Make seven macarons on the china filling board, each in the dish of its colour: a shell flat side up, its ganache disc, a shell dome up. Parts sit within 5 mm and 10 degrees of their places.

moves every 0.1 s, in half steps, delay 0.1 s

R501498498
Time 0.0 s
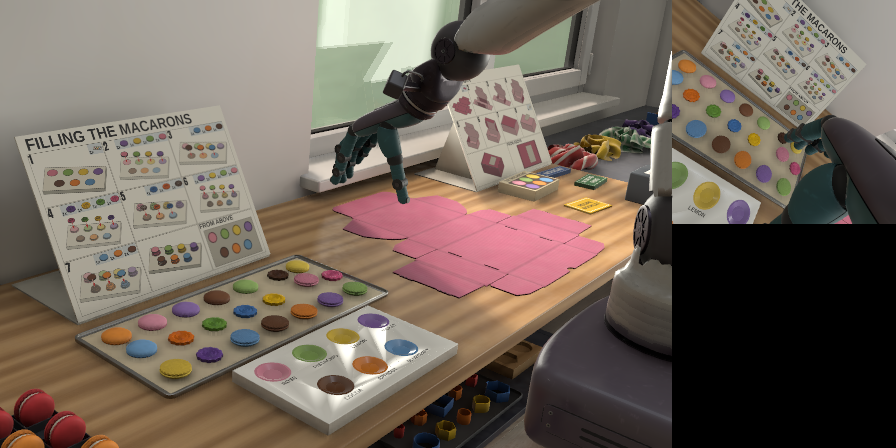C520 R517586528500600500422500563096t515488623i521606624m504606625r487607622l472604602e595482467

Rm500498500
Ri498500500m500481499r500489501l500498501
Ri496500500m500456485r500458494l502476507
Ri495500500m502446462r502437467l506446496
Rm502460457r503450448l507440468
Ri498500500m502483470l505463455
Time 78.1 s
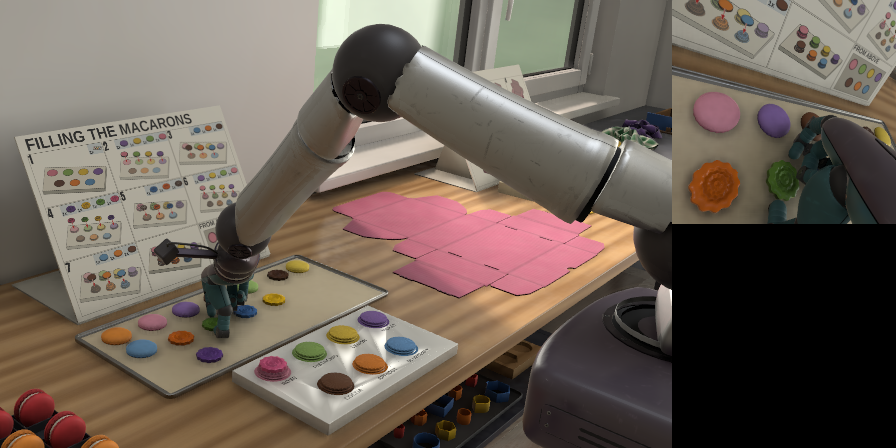C520 R462649533500600500469500595029t516517607i516577607m506544574r490540566l478539560e514534460

hold
Rt501509500i501491501
Rt502512500i502488501
R503502499t501507500i500497500
Rt500500499i500499499m500500499r500500499l501500499
Rt500503498i500496498m500500497r500500497l501500497
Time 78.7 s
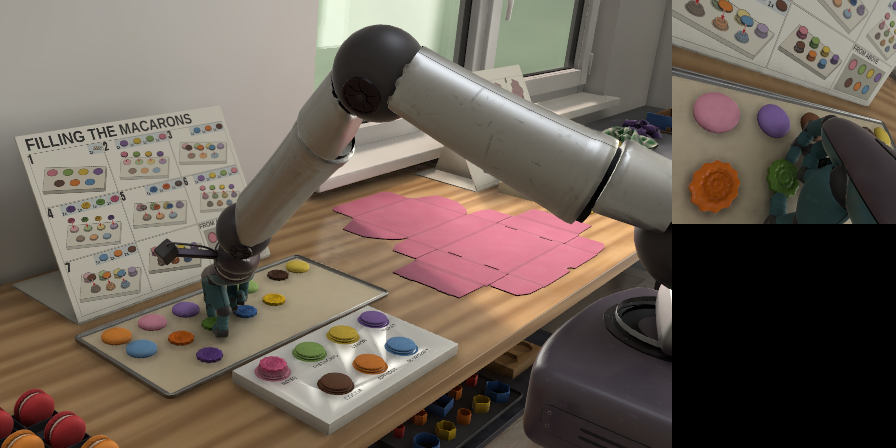C520 R462649533500600500469500595020t517523607i517572608m506544574r490540566l478539560e514534460

Rt500505498i501494498
R503498499m500500497r500500497l501500497
R503486499t501508498i501492498m500500497r500500497l501500497
R507470497m500500497r500500497
R517448492m500500497r500500497l500500498
R537440478m500500497r500500497l500500498
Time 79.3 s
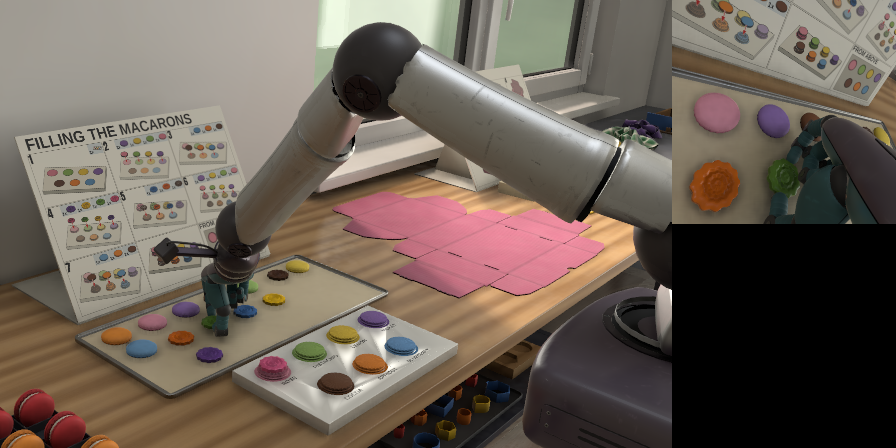C520 R462648533500600500469500595019t517523606i517571607m506544569r490540561l479539555e514533460

R565446463
R589462447m500500497r500501498l500501498
R604478440
R606488436
R608494436m500501498r499501499l500501499
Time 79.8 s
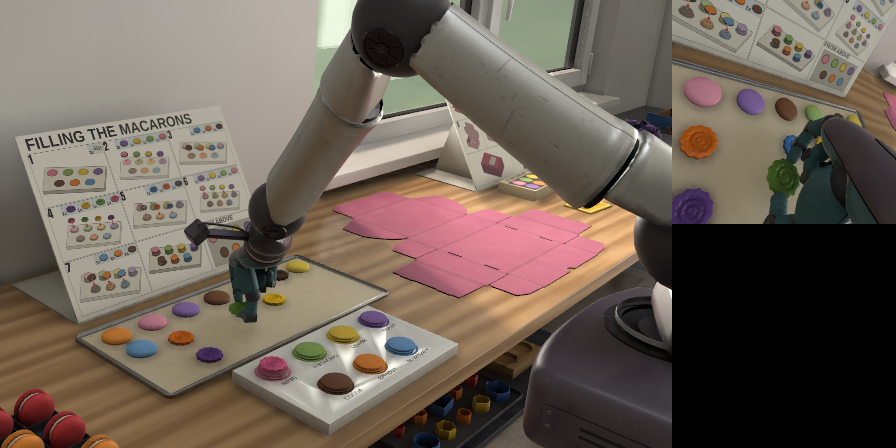C520 R478638523499600500469500595019t517523606i517571607m507544564r491540557l479540552e518518447

R605498438
R593504445
R576508458r500502499l500501499
R550514472
R531516484
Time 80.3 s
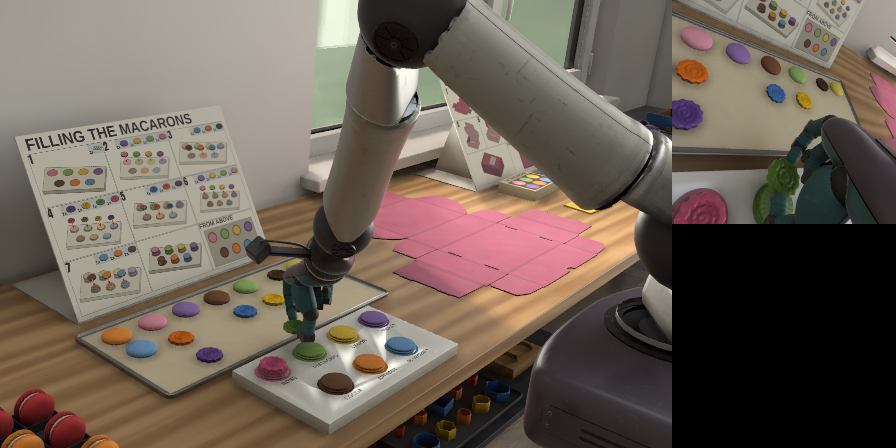C520 R496638512500600500469500595020t517523606i517571607m507545562r490541556l478541551e518516435

hold
hold
R503500499
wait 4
R502500501
hold
hold
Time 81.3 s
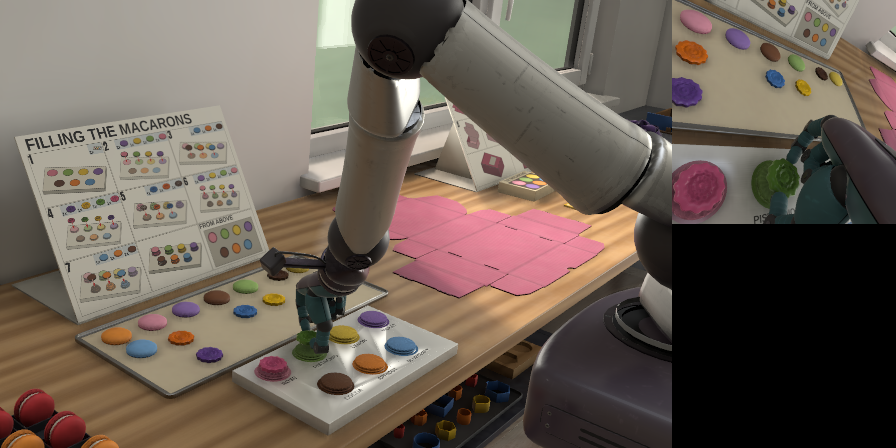C520 R500641510500600500469500595020t517523606i517571607m507545562r490543556l478542550e517518433

R501500498
hold
hold
hold
R503502502
R503506502
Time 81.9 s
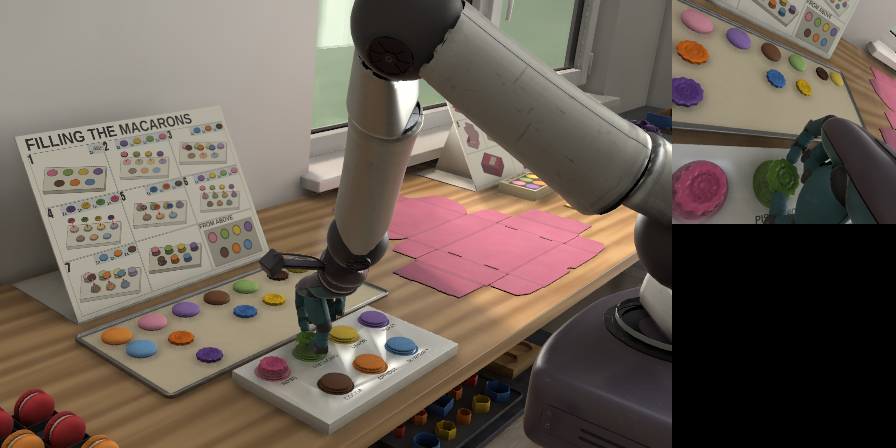C520 R500641510500600500469500595020t517523606i517571607m507545562r490543556l478542550e517518433

R503510502
R503512502
R504510500
R504508500
Rt499507498
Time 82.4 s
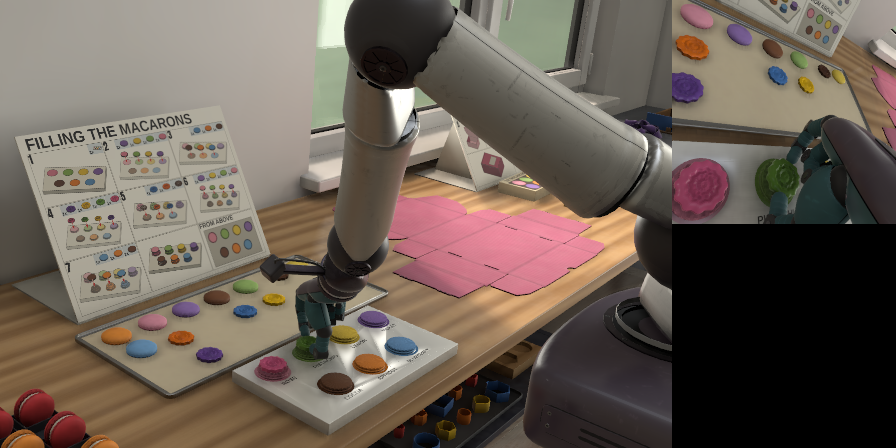C520 R500643510500600500469500595020t517523606i517571607m507545562r490543556l478542550e515520433

R503502499
hold
hold
hold
Rt500505499i501495499
Rt500501500i500499500
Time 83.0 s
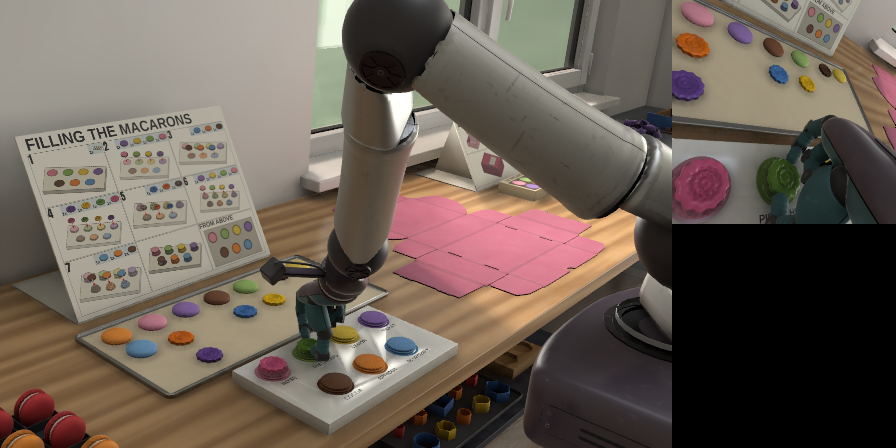C520 R500644510500600500469500595020t516523606i517571607m507545562r490543556l478542550e515521433

Rt500498500i500502500
Rt500496500i500504500
Rt498494501i499506500m500499502r500499502l500499501
Rt499495500m500499506r500497503l501497503
Rt500497500r500498506l500499504
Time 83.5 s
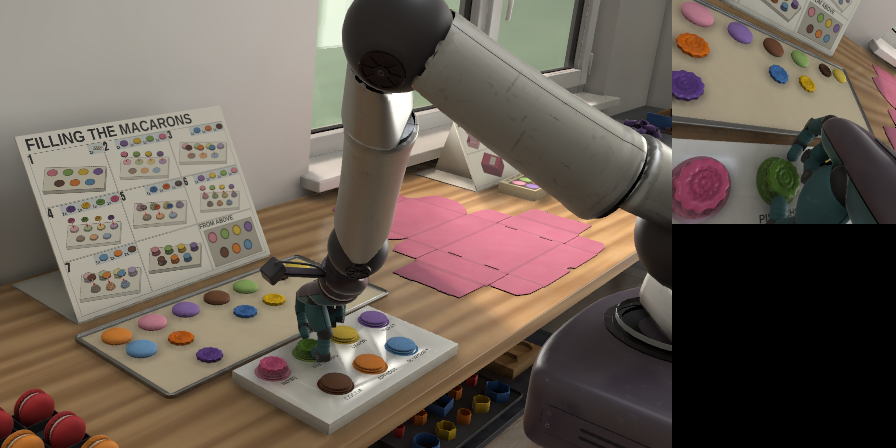C520 R500644510500600500469500595026t515519607i517575608m507545563r490542556l478542551e515521433

Rm500500506r500499504l501498504
R502494501t501500500m500500506r500500503l501499505
R502482501m500500505r500500502
R498468511r500500502l500501503
R494458529r500500502l500500502
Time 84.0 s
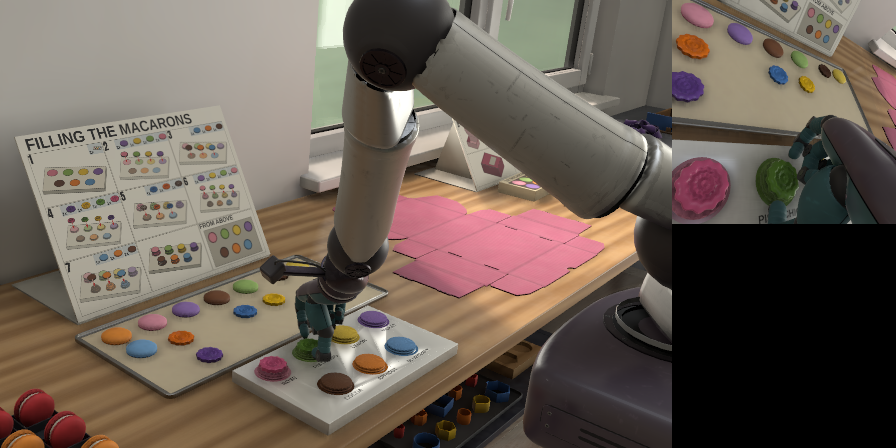C520 R500643510500600500469500595030t516516607i516578608m507544573r490540563l479539558e515520433

R486458553m500500501r500500502
R476468580r500500502
R469478599
R466486611
R464492614
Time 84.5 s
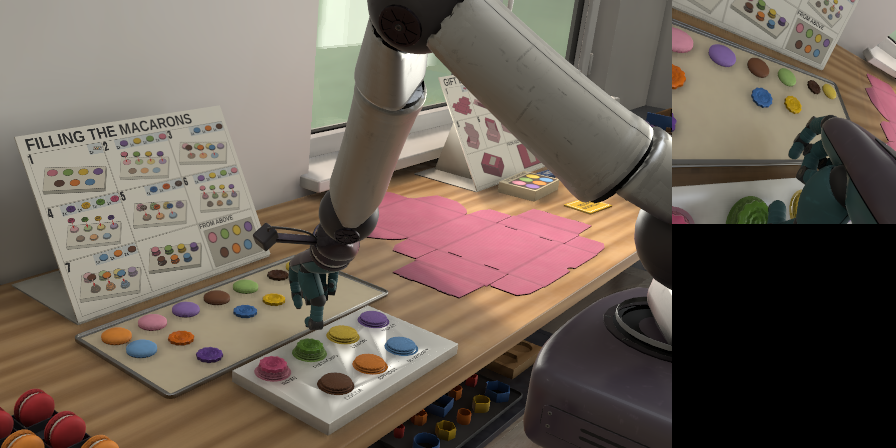C520 R496636522500600500469500595029t516516607i516578608m507544574r490540566l479539559e521513446

R463498616
R462504613502500501500
R465510613e530540611
R470522601
R477534582
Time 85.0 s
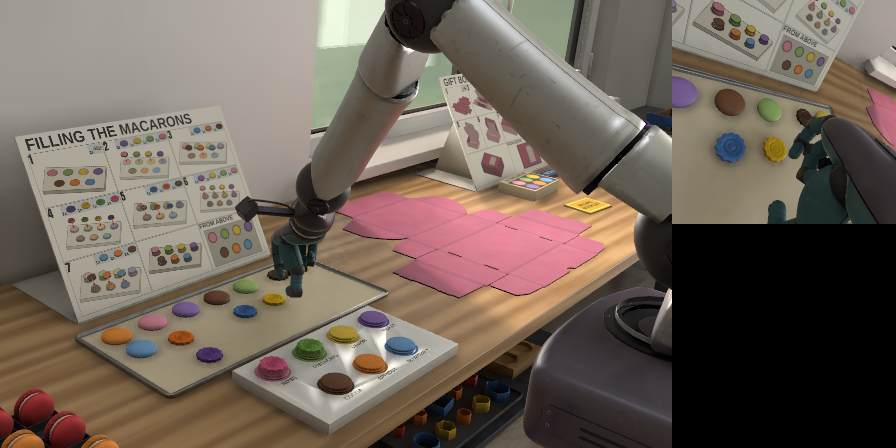C520 R488636546500600500469500595029t516516607i516578608m507544574r490540566l479539559e527517470

R484544556
R492542528
R498534511
hold
R501508498
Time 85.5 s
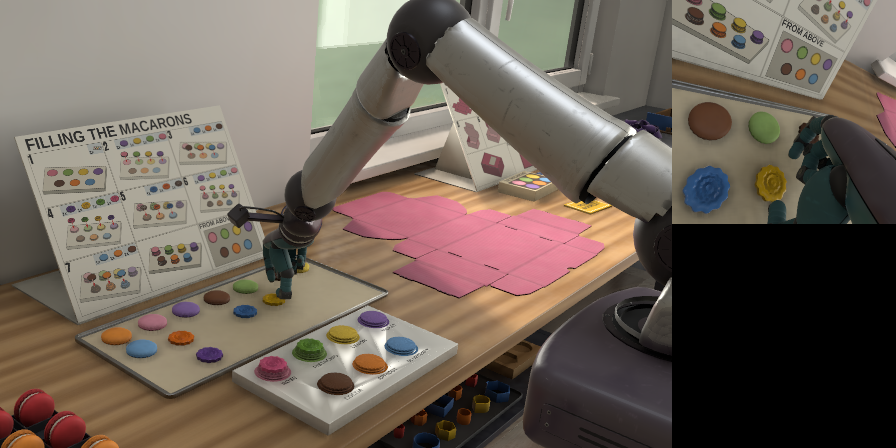C520 R484644558500600500469500595029t516516607i516578608m507544574r490540566l479539559e528528482

hold
hold
hold
R501502498
R501506498
R501510498
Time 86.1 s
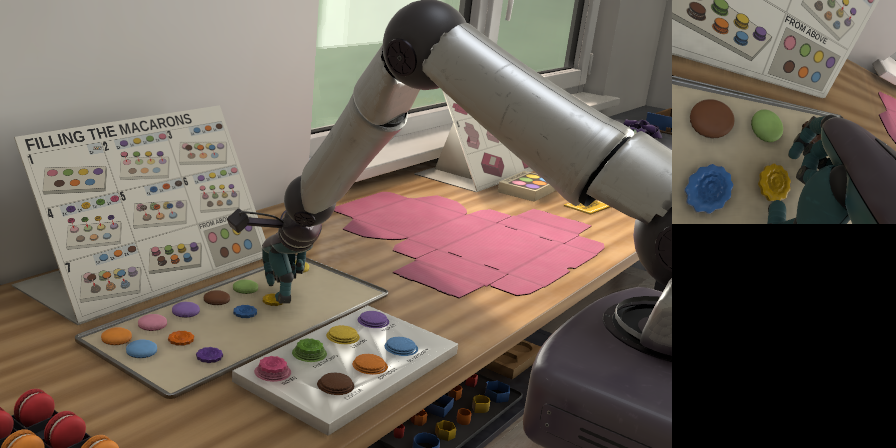C520 R484646558500600500469500595029t516516607i516578608m507544574r490540566l479539559e527529482

R501512498
R501514498
R500512500
R500510500
R503508499
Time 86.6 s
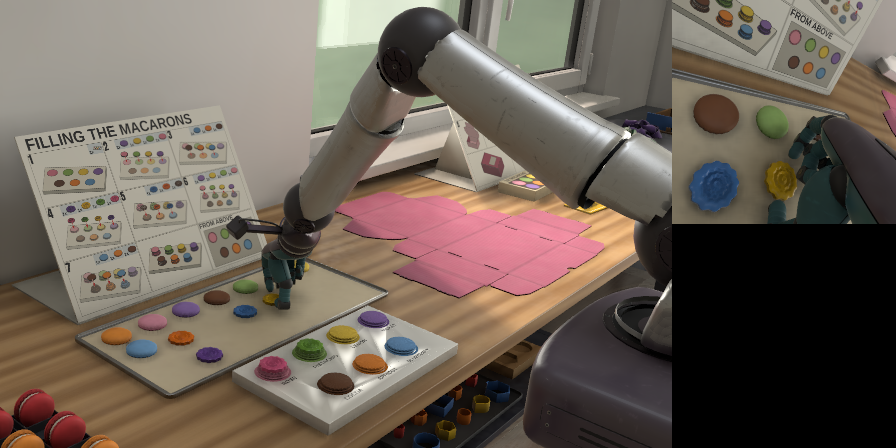C520 R484648558500600500469500595029t516516607i516578608m507544574r490540566l479539559e526531482

R503506499
hold
R503502499
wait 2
Rt501510499i501491500
Rt502512499i502488500
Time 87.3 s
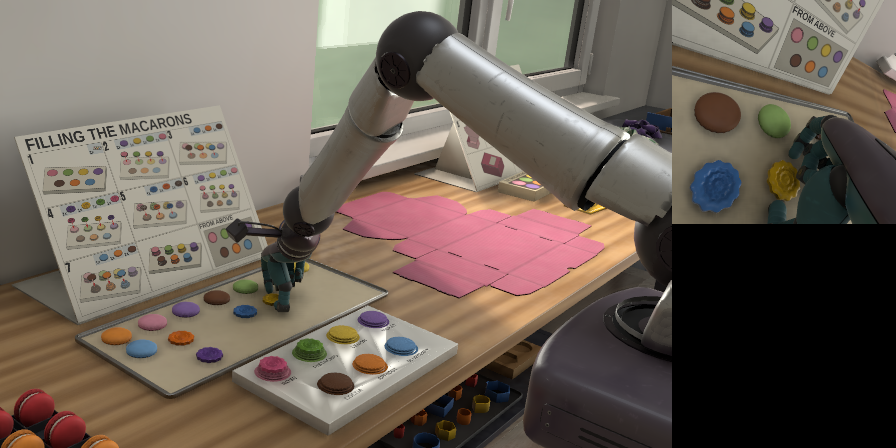C520 R484649558500600500469500595029t516516607i516578608m506544574r490540566l479539559e526532482

Rt501508500i501494500
Rt500500499i500500499m500500499r500500499l500501499
Rt500503498i500497498m500500497r500500497l501500498
Rt500505498i501495498l501500497
R503496499m500500497r500500497l501500497
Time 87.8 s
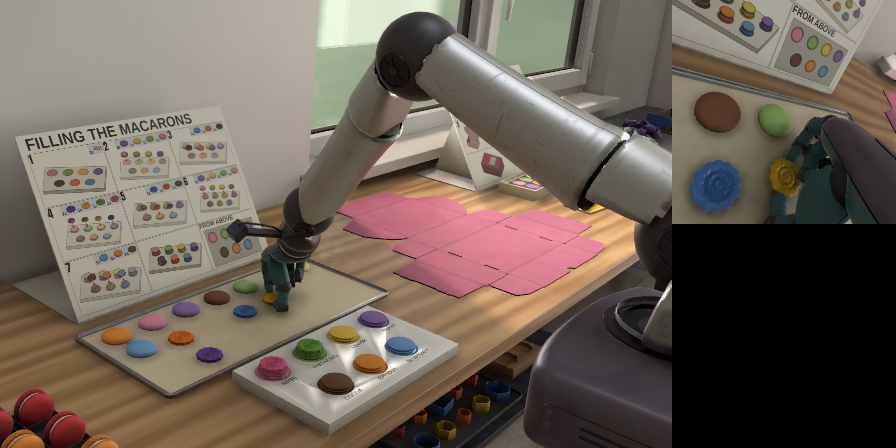C520 R484649558500600500469500595020t517523606i517572607m507544573r490540564l479539559e526532482

R503484499t501507498i501492498m500500497r500500497
R506468494500502500500m500500497r500500497l500500498
R514448485500504500500t501508498m500500497r500500497l500500498
R527440468500506500500m500500497l500500498
R549448444500508500500m500500497r500501497l500501498
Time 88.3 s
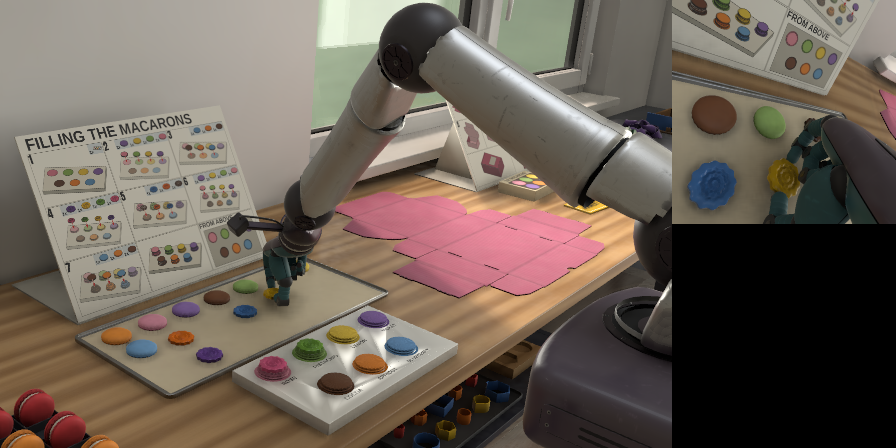C520 R485644557500600500471500596019t517524606i517571607m507544568r490540559l479539554e527526479

R566462424500508500500
R578478409500510500500m500500497l500501498
R581488407498510499500
R582496405498508499500t500507498m500501498r499501499l500501499
R581500411498508499500
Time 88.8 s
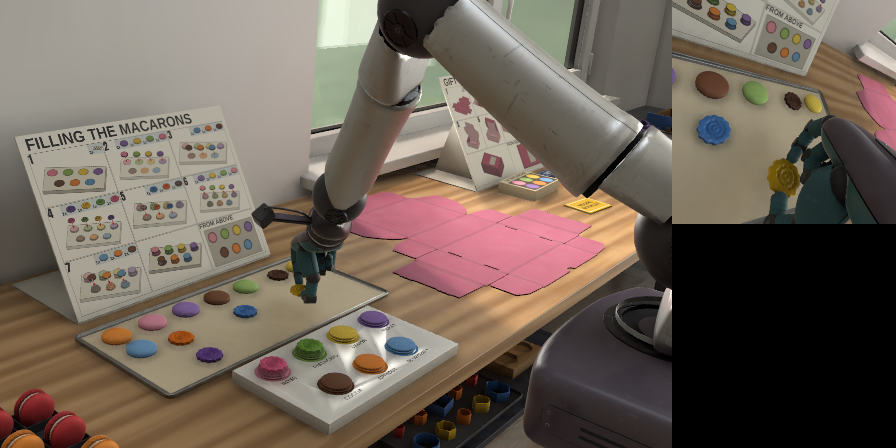C520 R499638540500600500477500597019t517524606i517571607m507544563r490541557l479541552e523516459

R571504420500508500500
R556508436500508500500r500502499
R538516458500506500500
R524518477
hold
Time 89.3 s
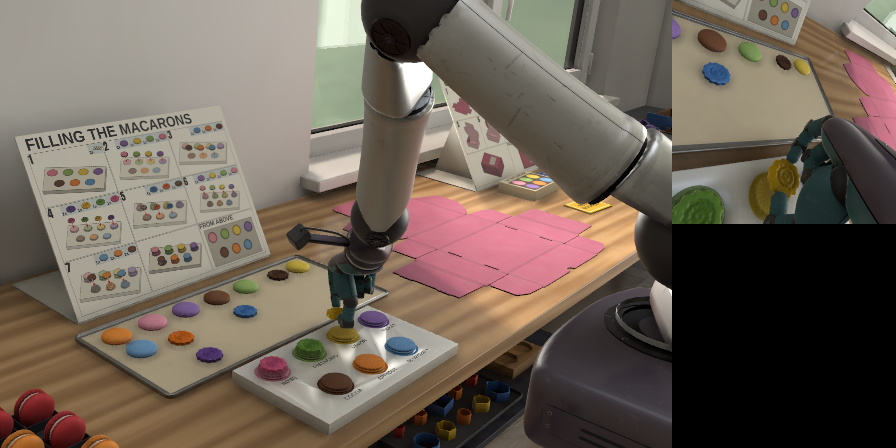C520 R511639525500600500482500598020t517524606i517571607m507545563r490543556l478541551e518517446

R505506496498502499500
hold
hold
hold
R503500499
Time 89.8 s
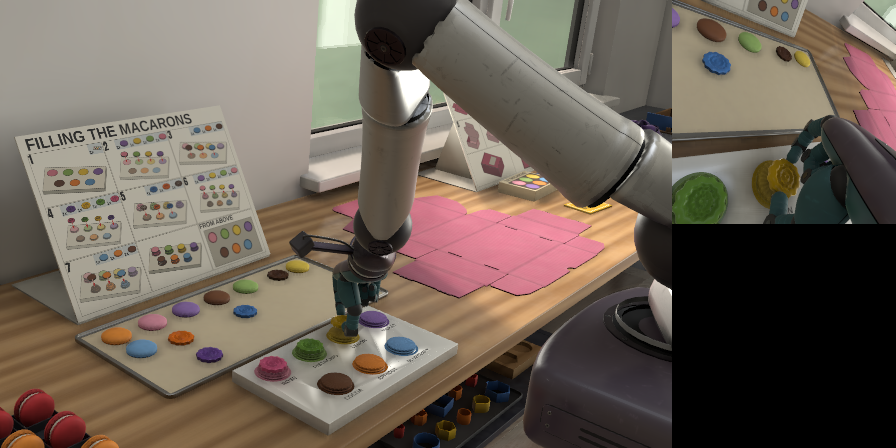C520 R512641524500600500483500599020t517524606i517571607m507545563r490543556l478541551e518518446

R503504499
R503510499
R503512499
R502512501
R502508501
R503506499
